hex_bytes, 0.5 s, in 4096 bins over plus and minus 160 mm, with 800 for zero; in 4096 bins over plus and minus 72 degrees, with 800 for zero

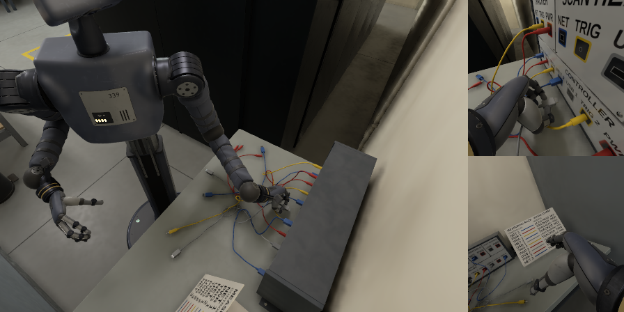R -411 737 353, 89 46 -2, 7 -20 -98, 96, tips 15 -12 123, 21 106 124, 4 106 125, -13 107 122, -28 104 102. L 233 924 497, 43 86 -27, -58 4 -82, 5, tips 19 -32 107, 18 -59 109, 6 -45 63, -10 -43 56, -22 -42 51. Base. Camera 979, 2 77 64, 100 -3 0

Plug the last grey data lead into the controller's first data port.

80080080080080080000080080080080080080080080080080080080080080080093E7ED8B980E801807FFF800800800800800800800800800800800800800800800800800800
